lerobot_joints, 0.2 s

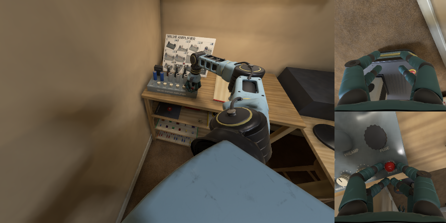R joints 53 81 -61 62 89 -81 150, 404 -635 889, 0 0 -100, -99 -17 1, 25, tips 19 -21 131, 19 20 131, -19 7 127, -19 -9 127. L joints -1 30 -87 41 -151 13 50, 51 316 418, -10 0 -99, 98 -17 -10, 40, tips 19 28 131, 19 -28 131, -19 -28 131, -19 27 131. Torso joints 703. Base. Head -47 50. Camera 104 -58 1399, 44 -47 -77, -73 -68 0
{"right_j1.pos": 53.2, "right_j2.pos": 80.8, "right_j3.pos": -61.5, "right_j4.pos": 61.8, "right_j5.pos": 88.5, "right_j6.pos": -80.6, "right_j7.pos": 150.1, "right_grip.pos": 22, "right_thumb_x.pos": 18.6, "right_thumb_y.pos": -21.2, "right_thumb_z.pos": 130.9, "right_index_x.pos": 18.6, "right_index_y.pos": 20.1, "right_index_z.pos": 131.1, "right_middle_x.pos": -18.6, "right_middle_y.pos": 7.2, "right_middle_z.pos": 127.2, "right_ring_x.pos": -18.6, "right_ring_y.pos": -8.5, "right_ring_z.pos": 127.4, "left_j1.pos": -0.8, "left_j2.pos": 30.0, "left_j3.pos": -87.3, "left_j4.pos": 41.4, "left_j5.pos": -151.4, "left_j6.pos": 13.3, "left_j7.pos": 49.8, "left_grip.pos": 36, "left_thumb_x.pos": 18.6, "left_thumb_y.pos": 28.0, "left_thumb_z.pos": 131.3, "left_index_x.pos": 18.6, "left_index_y.pos": -28.3, "left_index_z.pos": 131.3, "left_middle_x.pos": -18.6, "left_middle_y.pos": -27.6, "left_middle_z.pos": 131.4, "left_ring_x.pos": -18.6, "left_ring_y.pos": 27.5, "left_ring_z.pos": 131.4, "t1.pos": 703.3, "forward.pos": 0.0, "left.pos": 0.0, "turn_left.pos": 0.0, "pan.pos": -47.1, "tilt.pos": 50.1}

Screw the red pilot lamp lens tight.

{"right_j1.pos": 51.4, "right_j2.pos": 83.0, "right_j3.pos": -61.0, "right_j4.pos": 63.5, "right_j5.pos": 89.9, "right_j6.pos": -79.6, "right_j7.pos": 116.8, "right_grip.pos": 30, "right_thumb_x.pos": 18.6, "right_thumb_y.pos": -26.2, "right_thumb_z.pos": 130.9, "right_index_x.pos": 18.6, "right_index_y.pos": 24.4, "right_index_z.pos": 131.1, "right_middle_x.pos": -18.6, "right_middle_y.pos": 20.2, "right_middle_z.pos": 130.2, "right_ring_x.pos": -18.6, "right_ring_y.pos": -20.5, "right_ring_z.pos": 130.4, "left_j1.pos": -0.8, "left_j2.pos": 30.0, "left_j3.pos": -87.3, "left_j4.pos": 41.4, "left_j5.pos": -151.4, "left_j6.pos": 13.3, "left_j7.pos": 49.8, "left_grip.pos": 36, "left_thumb_x.pos": 18.6, "left_thumb_y.pos": 28.2, "left_thumb_z.pos": 131.3, "left_index_x.pos": 18.6, "left_index_y.pos": -27.9, "left_index_z.pos": 131.6, "left_middle_x.pos": -18.6, "left_middle_y.pos": -28.1, "left_middle_z.pos": 131.6, "left_ring_x.pos": -18.6, "left_ring_y.pos": 28.0, "left_ring_z.pos": 131.7, "t1.pos": 703.2, "forward.pos": 0.0, "left.pos": 0.0, "turn_left.pos": 0.0, "pan.pos": -47.1, "tilt.pos": 50.1}
